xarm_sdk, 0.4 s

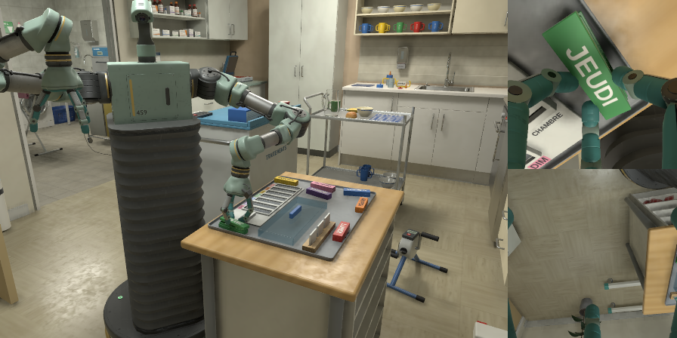R 374 -254 392, 0 0 -100, 0 100 0, 142, tips 0 -82 147, 71 41 147, -71 41 147. L 378 197 37, 5 -17 -98, 51 -85 17, 32, tips 0 29 146, 18 -13 144, -18 -13 144. Base. Camera 1453 -160 584, -88 35 -31, 37 93 0
right.set_servo_cartesian([373.9, -253.7, 391.9, 180.0, -0.1, -180.0])
right.set_gripper_position(850)
right.move_thumb(0.0, -81.8, 146.7)
right.move_index(70.7, 40.8, 146.7)
right.move_middle(-70.7, 40.8, 146.7)
left.set_servo_cartesian([378.1, 196.8, 37.3, 170.1, 2.8, 30.4])
left.set_gripper_position(194)
left.move_thumb(0.0, 28.8, 146.3)
left.move_index(17.8, -12.7, 144.4)
left.move_middle(-17.9, -12.7, 144.3)
base.move(0.0, 0.0, 0.0)

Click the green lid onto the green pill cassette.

right.set_servo_cartesian([374.0, -254.0, 391.7, 180.0, -0.1, -180.0])
left.set_servo_cartesian([377.7, 191.5, 33.5, 176.0, 0.8, 30.5])
left.set_gripper_position(104)
left.move_thumb(0.0, 19.7, 143.3)
left.move_index(13.4, -7.7, 141.8)
left.move_middle(-13.5, -7.7, 141.7)
